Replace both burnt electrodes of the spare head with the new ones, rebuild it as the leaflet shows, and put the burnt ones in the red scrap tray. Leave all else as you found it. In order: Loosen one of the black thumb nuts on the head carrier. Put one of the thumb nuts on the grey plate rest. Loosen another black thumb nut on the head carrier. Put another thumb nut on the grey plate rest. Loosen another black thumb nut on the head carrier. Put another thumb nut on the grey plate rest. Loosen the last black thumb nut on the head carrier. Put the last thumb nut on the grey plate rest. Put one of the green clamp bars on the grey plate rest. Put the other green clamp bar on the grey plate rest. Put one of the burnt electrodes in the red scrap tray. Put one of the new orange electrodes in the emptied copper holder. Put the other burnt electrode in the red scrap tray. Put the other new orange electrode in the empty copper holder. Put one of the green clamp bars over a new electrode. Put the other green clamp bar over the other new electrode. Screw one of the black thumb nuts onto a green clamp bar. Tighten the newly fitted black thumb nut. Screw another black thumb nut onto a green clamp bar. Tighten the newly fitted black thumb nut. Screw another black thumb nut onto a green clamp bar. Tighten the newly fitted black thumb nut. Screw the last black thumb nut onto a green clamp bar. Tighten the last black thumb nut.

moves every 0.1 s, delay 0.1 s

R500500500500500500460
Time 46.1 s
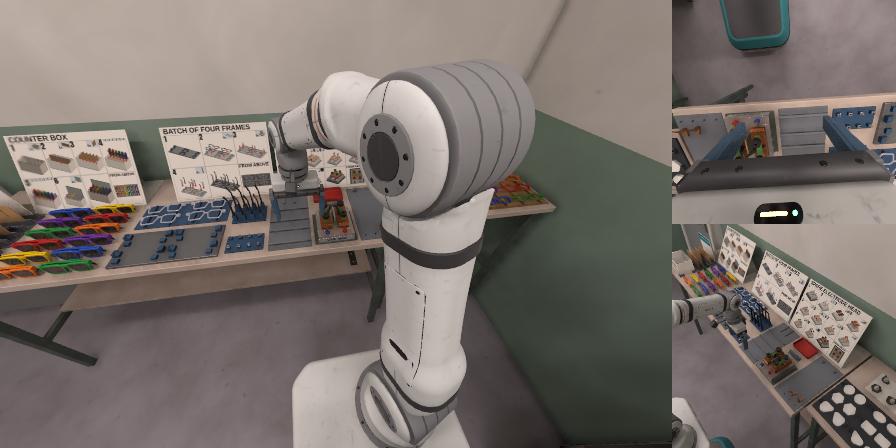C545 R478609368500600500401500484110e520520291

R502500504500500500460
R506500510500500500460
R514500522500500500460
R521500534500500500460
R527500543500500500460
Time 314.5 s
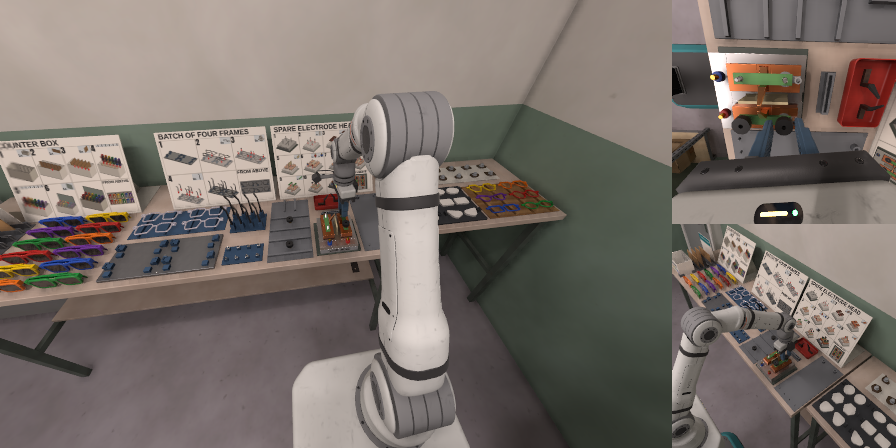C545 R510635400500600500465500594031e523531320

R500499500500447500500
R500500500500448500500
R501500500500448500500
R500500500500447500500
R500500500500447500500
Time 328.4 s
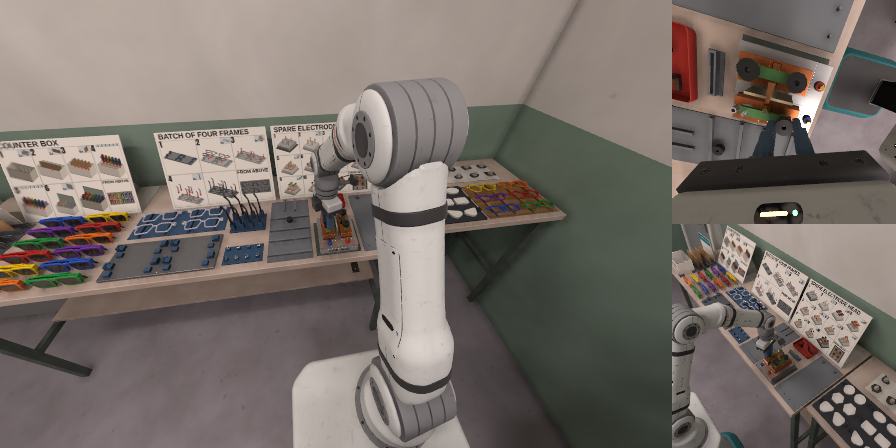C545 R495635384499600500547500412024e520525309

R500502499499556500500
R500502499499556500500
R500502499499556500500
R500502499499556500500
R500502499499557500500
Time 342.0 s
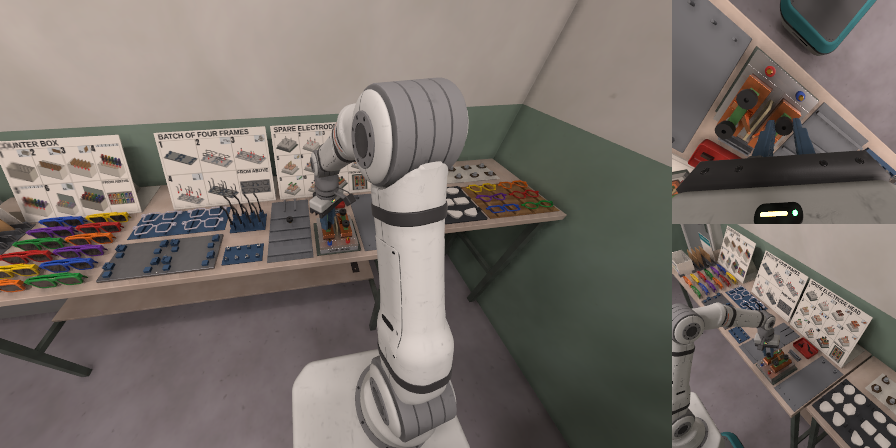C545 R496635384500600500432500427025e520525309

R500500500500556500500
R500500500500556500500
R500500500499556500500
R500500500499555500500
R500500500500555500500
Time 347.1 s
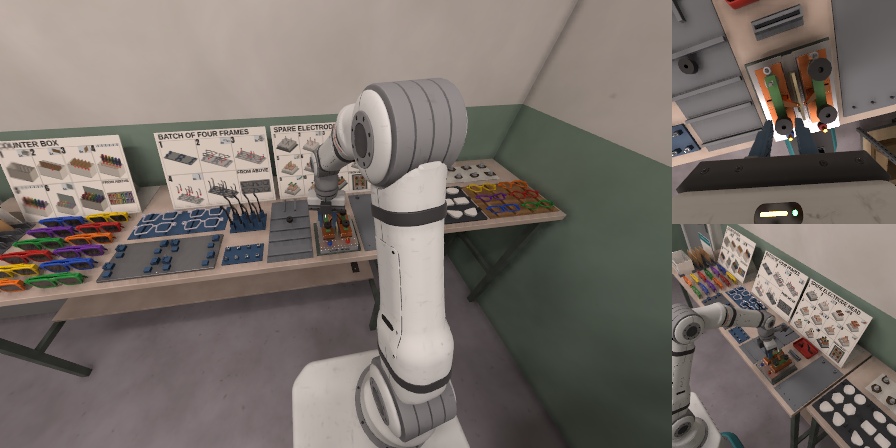C545 R495635383500600499600500501030e520526309

hold
hold
hold
R500499500500504500494
R500499500500523500500
R500499500500543500500
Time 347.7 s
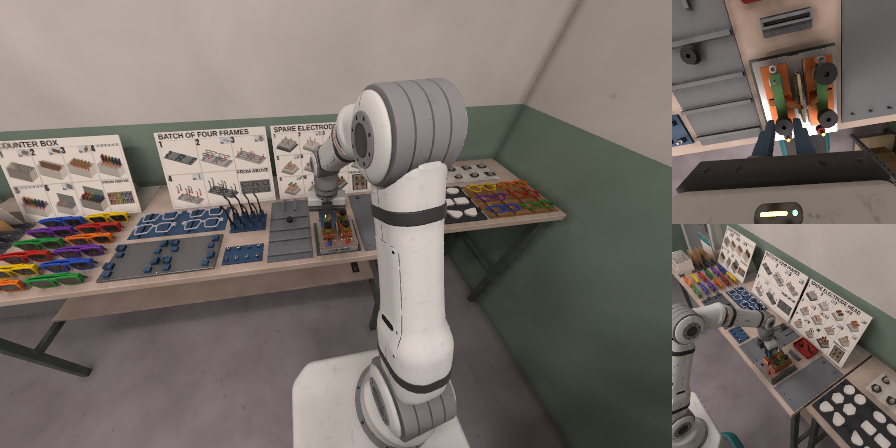C545 R495635383500600499600500503025e520526309

R500499500500553500500
R500499500500555500500
R500499500500556500500
R500499500500556500500
R500499500500556500500
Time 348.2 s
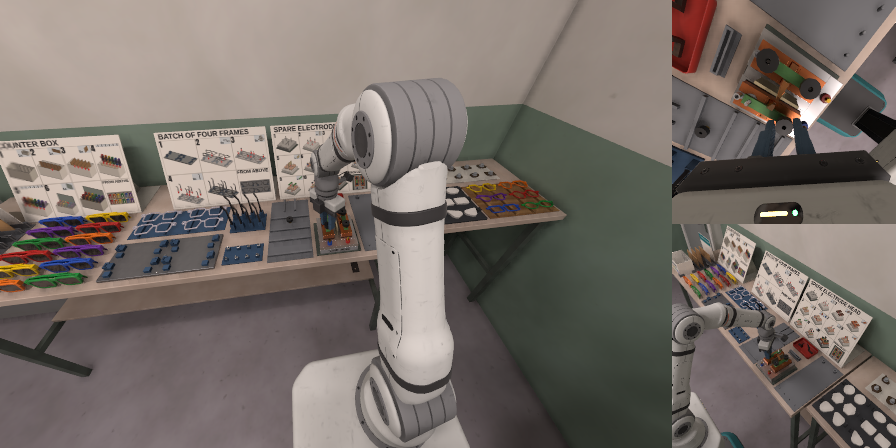C545 R495635383500600499571500430025e520526309

R500499500500555500500
R500499500500555500500
R500499500500556500500
R500499500500556500500
R500499500500555500500
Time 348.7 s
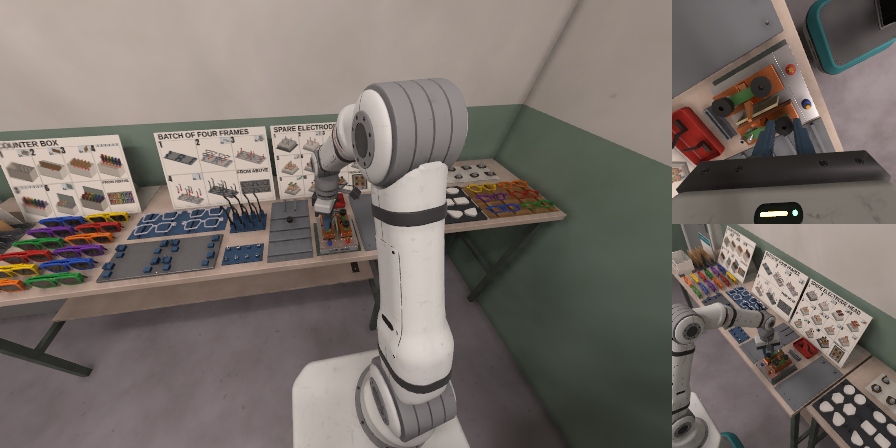C545 R495635384499600500466500406025e520526309

R500499500500555500500
R500499500500556500500
R500499500499556500500
R500499500499556500500
R500499500500556500500
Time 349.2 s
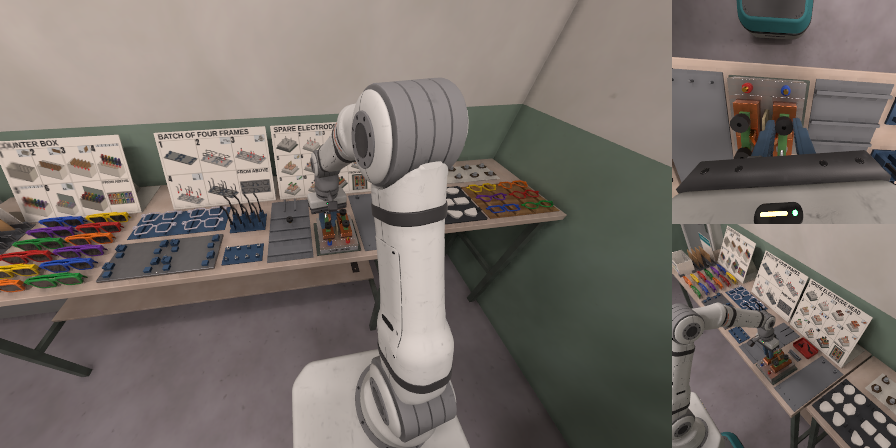C545 R496635384500600500404500470025e520526309

R500499500500555500500
R500499500500555500500
R500499500500556499500
R500499500500556499500
R500499500500555500500
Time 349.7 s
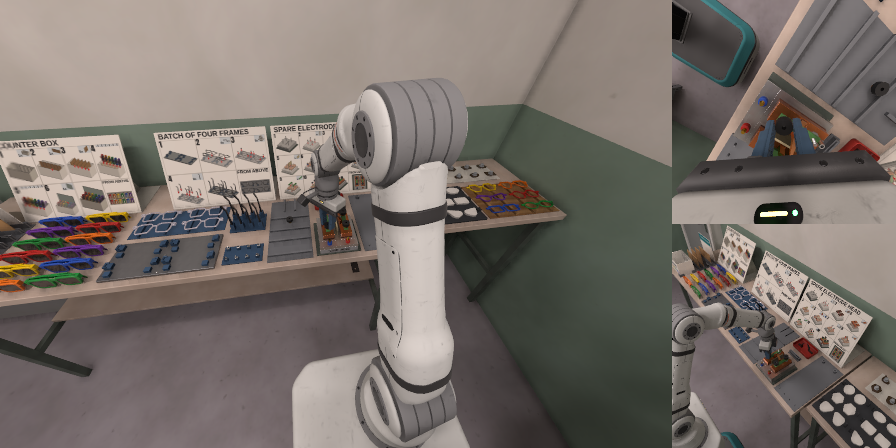C545 R496635384500600500433500574025e520526309

R500499500500555500500
R500499500500556500500
R500499500500556500500
R500499500500556500500
R500499500500556500500
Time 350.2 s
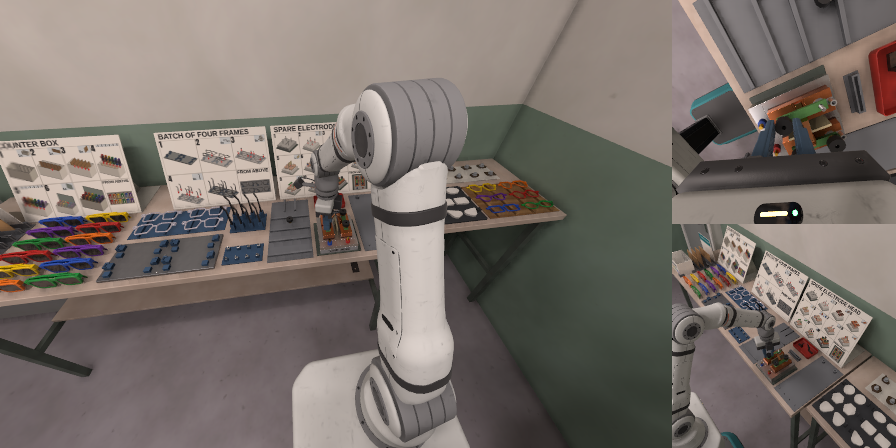C545 R496635383500600500528500596025e520526309

R500499500500552500515
R500499500500533500505
hold
hold
hold
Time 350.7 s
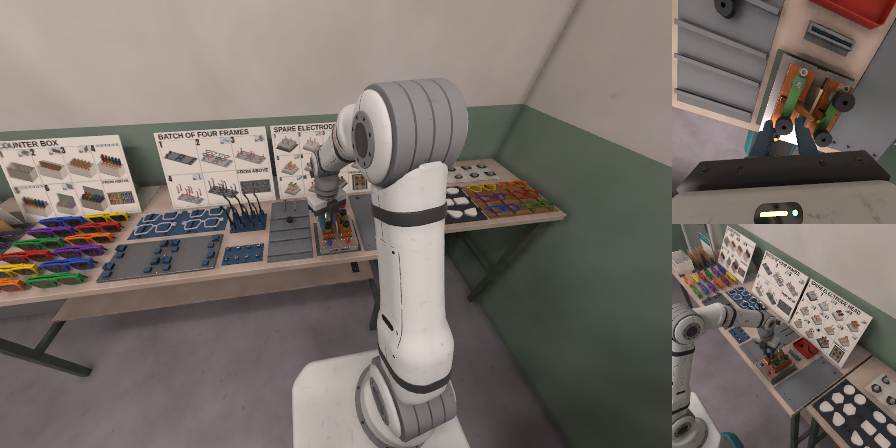C545 R496635383500600500584500555030e520525309

hold
R500500500500478500500
R500500500500457500500
R500500500500448500500
R500500499500447500500
R500500499500447500500
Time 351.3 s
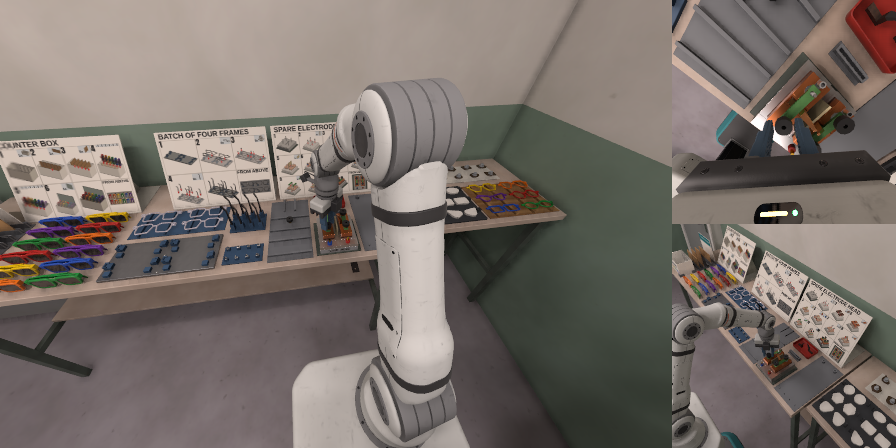C545 R496635383500600500555500583030e520526309

R500500500500447500500
R500500500500447500500
R500500500500447500500
R500499500500447500500
R500499500500448500500
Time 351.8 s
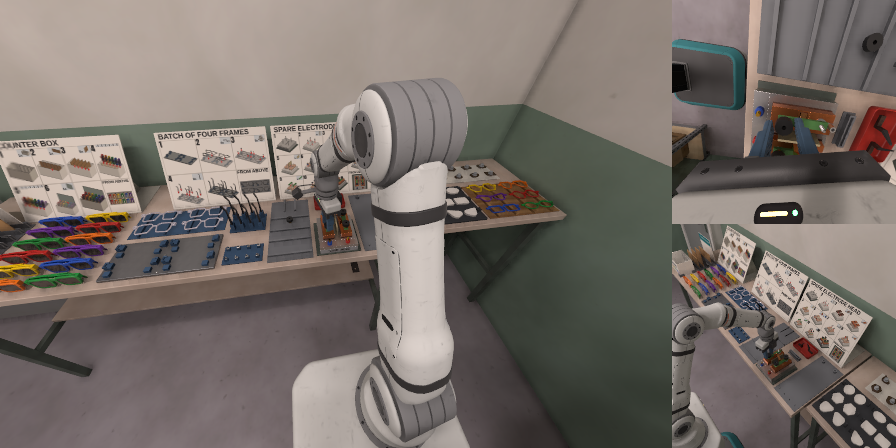C545 R496635383500600500453500588030e520526309

R500500500500448500500
R501500500500447500500
R501500500500447500500
R500500500500447500500
R500500500500447500500
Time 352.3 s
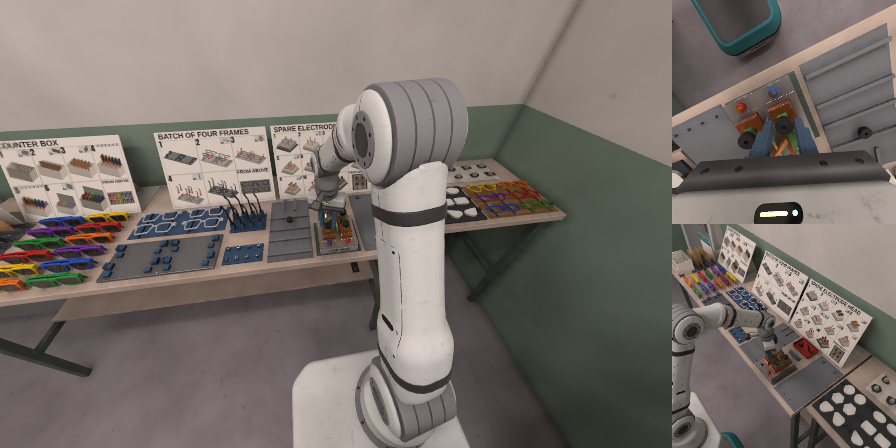C545 R496635384500600501401500510030e520526309

R500500500500447500500
R500499500500447500500
R500499500500447500500
R500500499500448500500
R500500499500448500500
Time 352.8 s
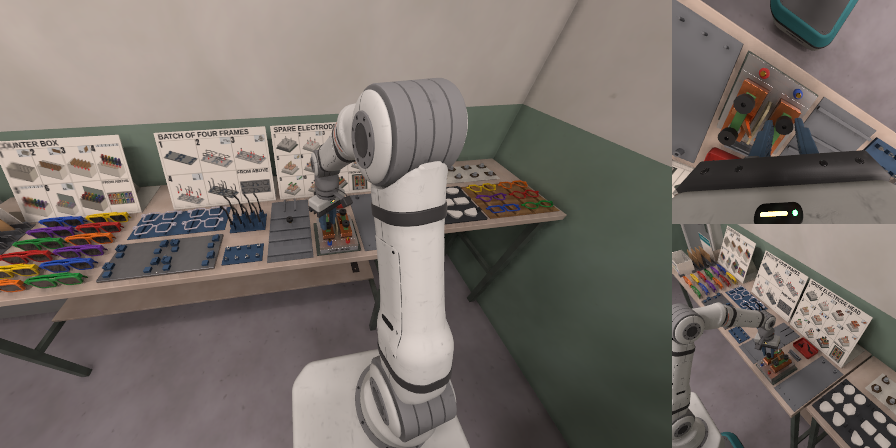C545 R496635384499600500436500423030e520526309

R500500500500447500500
R500500500500447500500
R500500500500447500500
R500500500500451500483
R500500500500469500500
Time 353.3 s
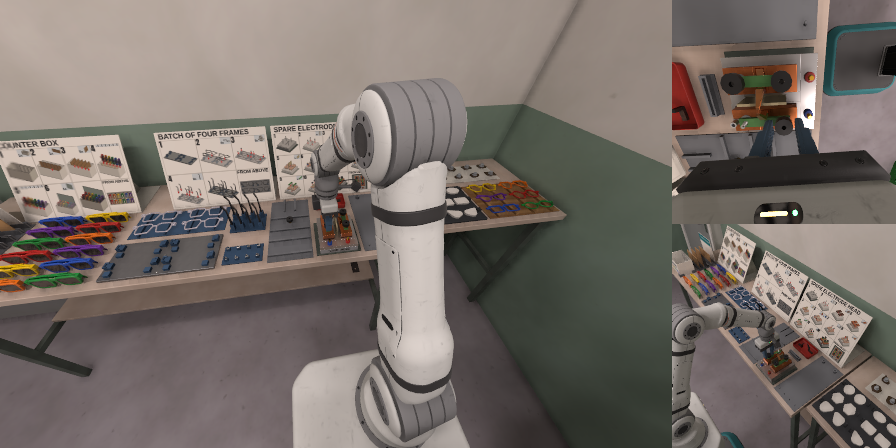C545 R495635384499600499528499404030e520526309

R500500500500488500500
hold
hold
hold
R500499500500504500500
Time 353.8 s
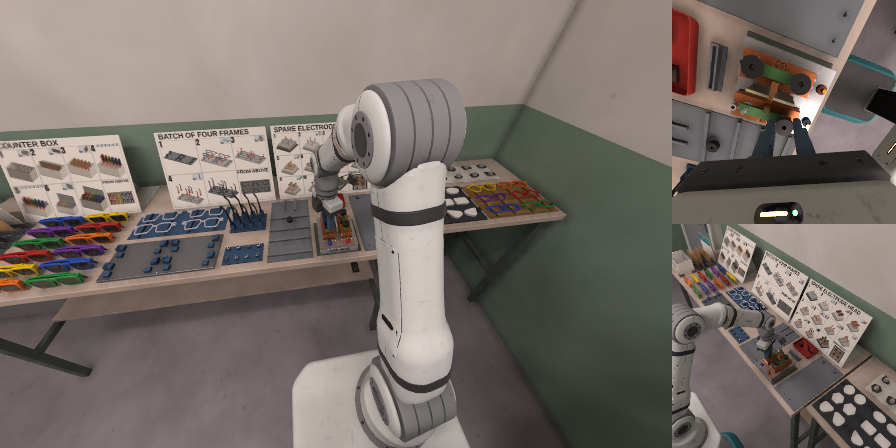C545 R495635384500600499554499416025e520526309

R500499500500524500500
R500499500500545500500
R500499500500554500500
R500499500500556500500
R500499500500557500500
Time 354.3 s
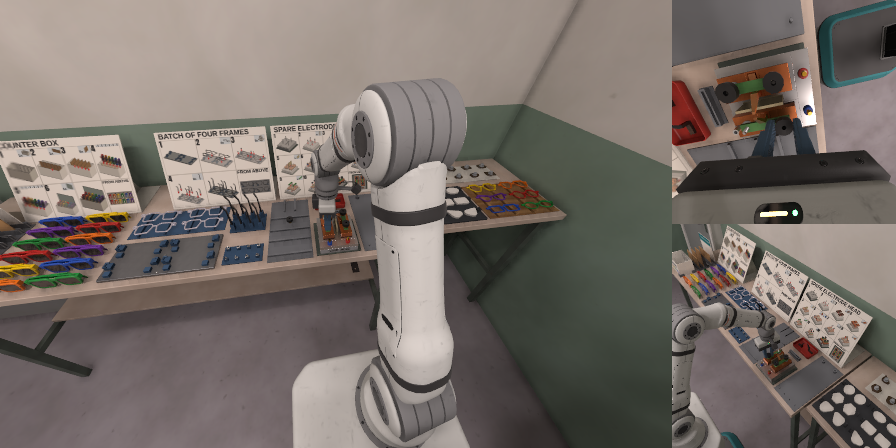C545 R495635384499600499492499400025e520526309

R500499500500556499500
R500499500500556499500
R500499500500557500500
R500499500500557500500
R500499500500556500500
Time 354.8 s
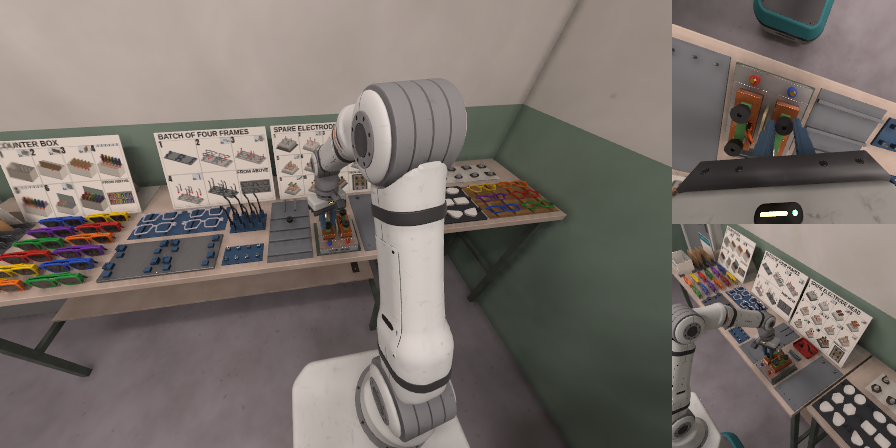C545 R496635384500600500415499448025e520526309

R500499500500556500500
R500499500500557499500
R500499500500557499500
R500499500500556499500
R500499500500556500500
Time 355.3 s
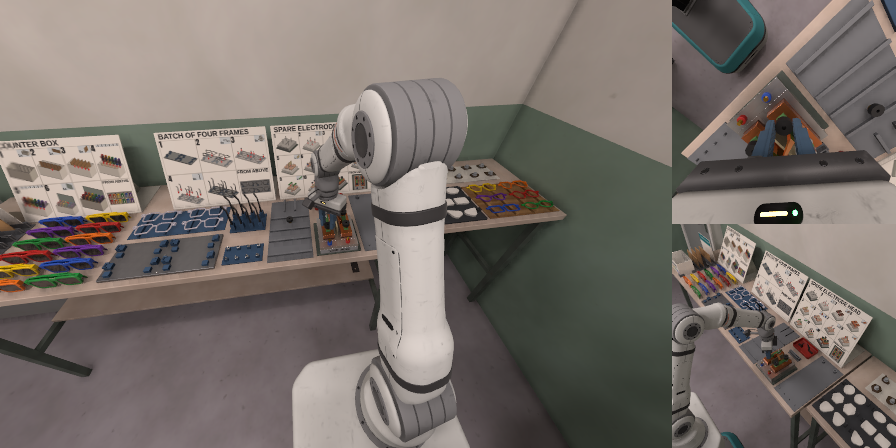C545 R496635384500600500417500556025e520526309

R500499500500557500500
R500499500500558500500
R500499500500556500500
R500499500500549500500
R500499500500539500500
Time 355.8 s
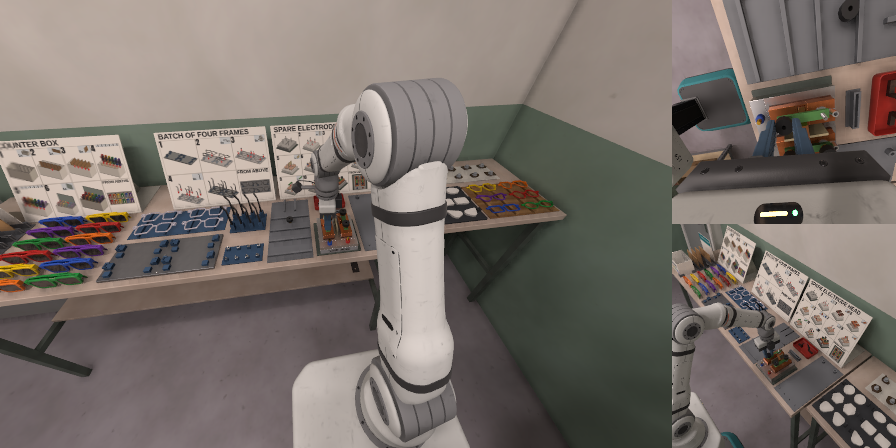C545 R496635383500600500504500600023e520526309

R500499500500524500500
hold
hold
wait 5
R501498500500501500515
R501498500500501500507
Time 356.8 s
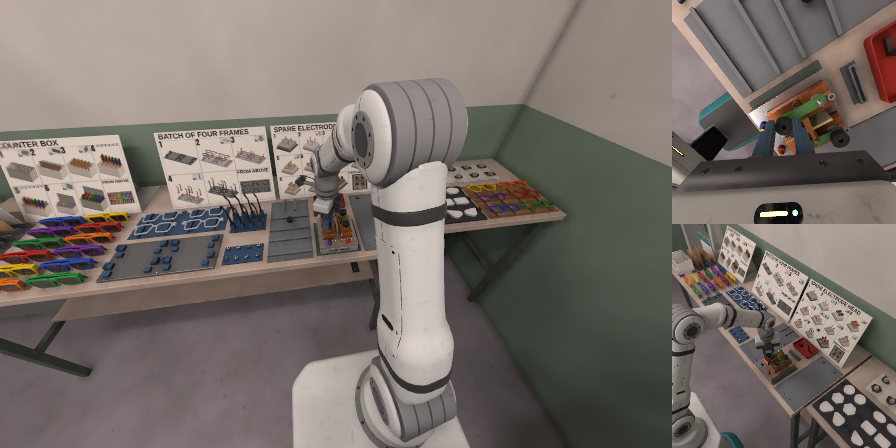C545 R496635383500600500531500595024e520526309

hold
hold
hold
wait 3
R499501500
hold
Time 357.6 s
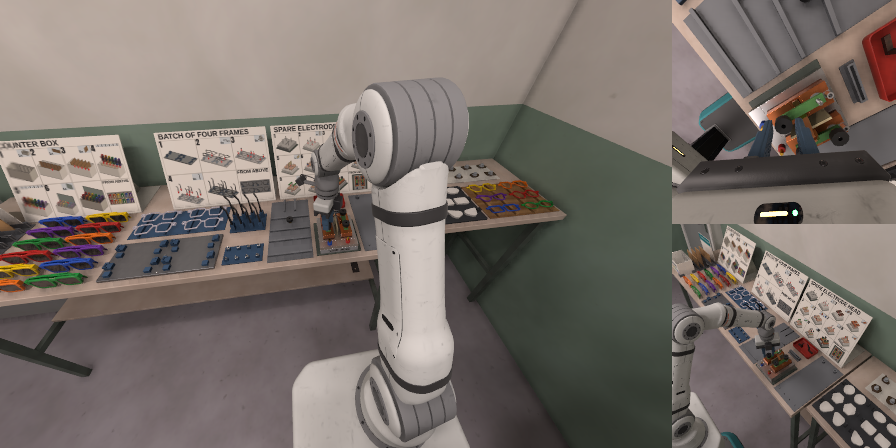C545 R496635383500600500532500595031e520525309

hold
hold
R501493499
R500486500500498500507
R495482503500489500500
R487484508500477500500
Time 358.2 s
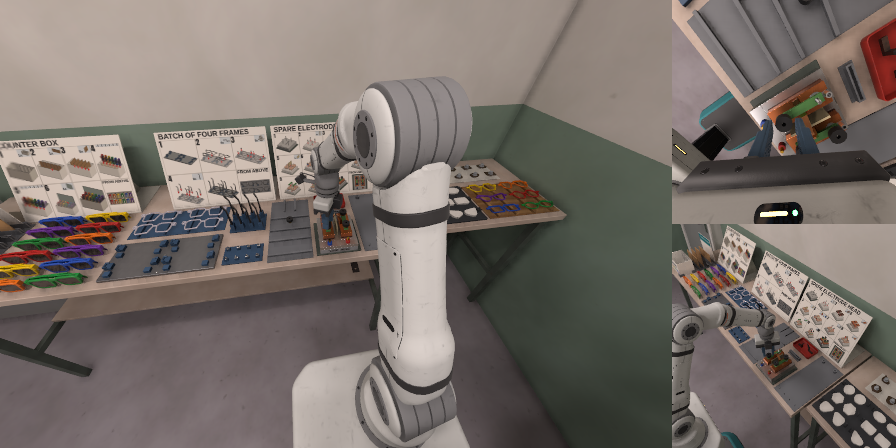C545 R496632383500600500531500595031e520525308

R475487517500465500500
R464491524500456500500
R457496528500453500500
R455499529500453500500
R455503529500452500500
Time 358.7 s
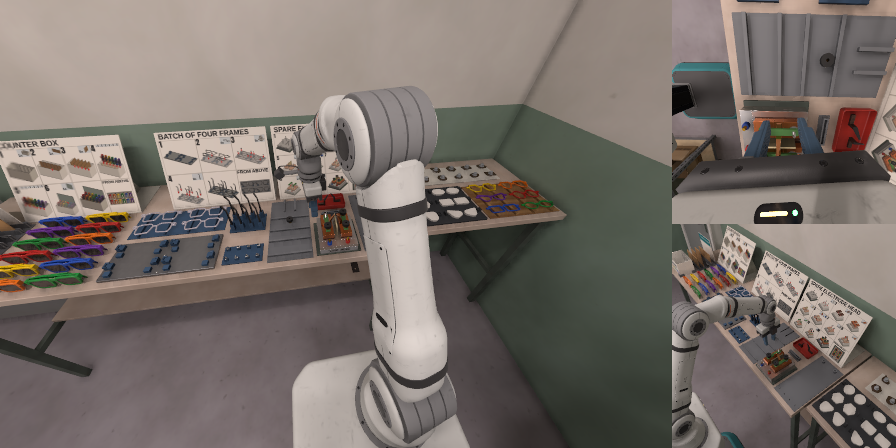C545 R484626392500600500475500597038e514529315

R457507528500451501500
R463516523500450501500
R471525518500450501500
R481532512501454501500
R489534508501460501500
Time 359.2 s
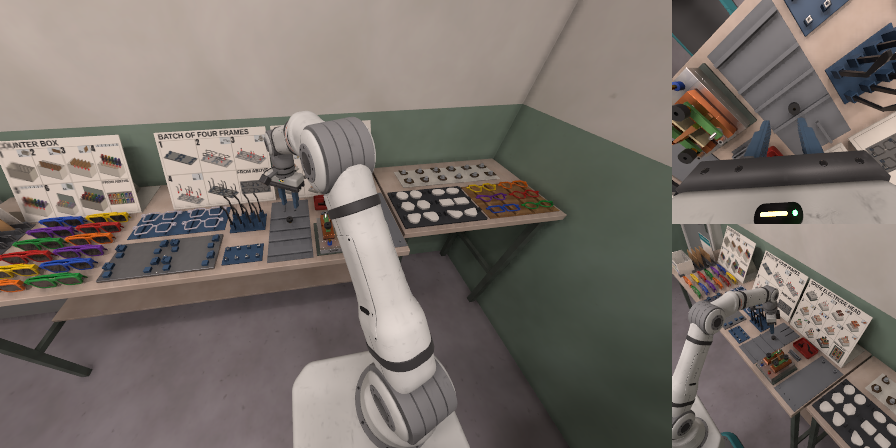C545 R461633407500600499405500531038e501543329

R495527503500471500500
R498517501500483500500
R500507500501492500500
hold
R500500500
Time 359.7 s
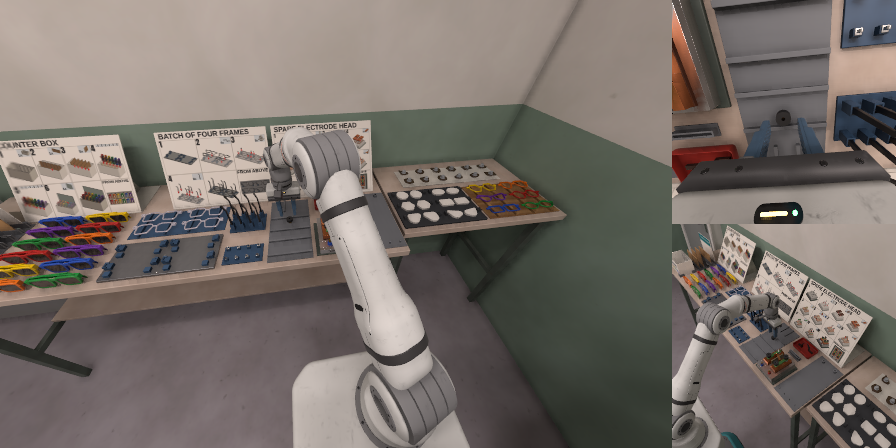C545 R458645409500600500401500485038e498549334

hold
hold
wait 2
R500506499
R501513499
R501519499
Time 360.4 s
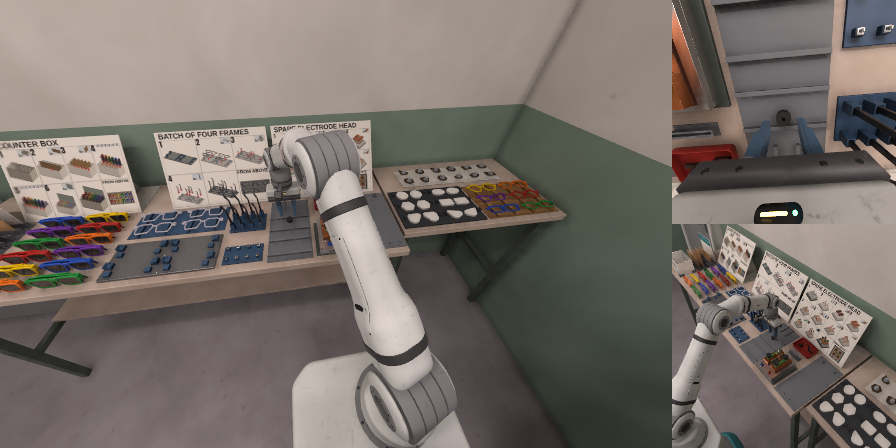C545 R458645410500600501401500485038e498549334

R500519500
R500512500
hold
hold
R500499500500500500479
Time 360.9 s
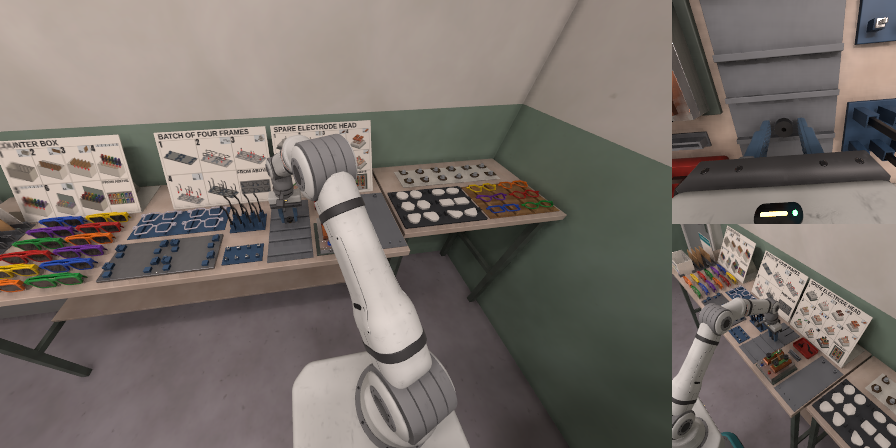C545 R458653409500600500401500485038e497551336

hold
hold
hold
hold
hold
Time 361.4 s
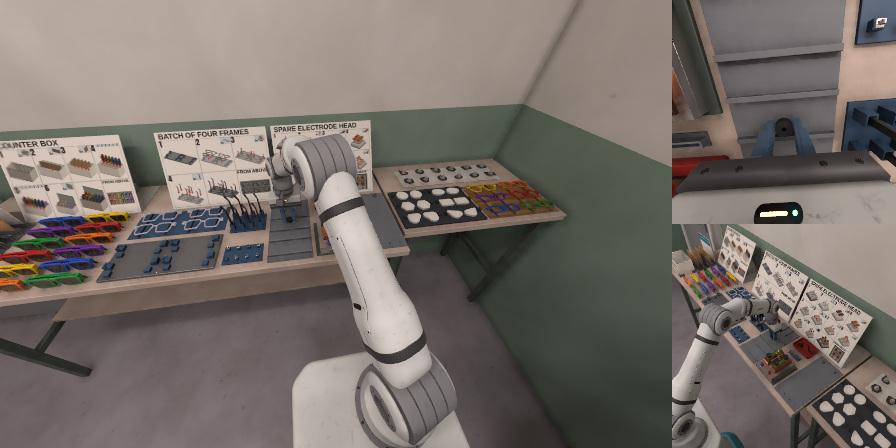C545 R458653409500600500401500485026e497551336

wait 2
R500491500500500500490
R500482500500497500500
R501475500500484500500
R502472499500468500500
R504469498500455500500
